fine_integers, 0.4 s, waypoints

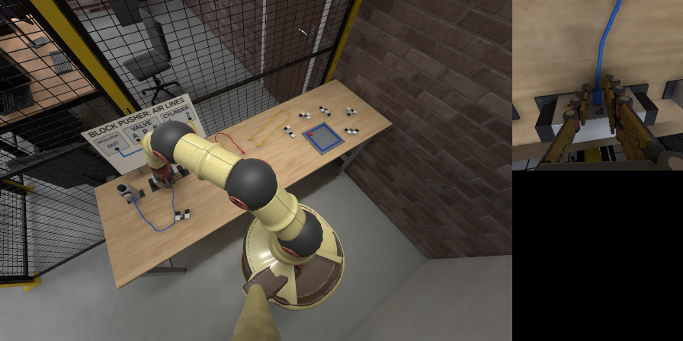R 675 309 61, 18 13 -98, 6 99 14, 22. Base. Camera 36 160 1035, 38 -27 -88, -57 -82 1
67474,30949,6099,1027,29574,2029,2244,0,0,0

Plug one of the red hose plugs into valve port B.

64900,29422,11044,2052,29397,2034,2247,19,0,-6
